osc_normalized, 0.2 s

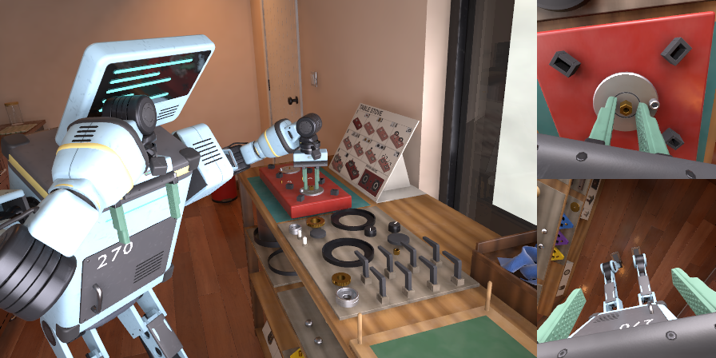R 292 -65 1150, 0 0 -100, 0 -100 0, 110. L 208 636 972, -1 -1 -100, -84 -54 1, 26. Base. Camera 929 -491 1479, -59 74 -33, 79 60 -8

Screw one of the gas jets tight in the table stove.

[0.000, 0.000, 0.000, 0.000, 0.000, 0.000, -1.00, -0.001, 0.004, 0.000, 0.001, 0.000, 0.374, 0.53, 0.000, 0.000, 0.000]
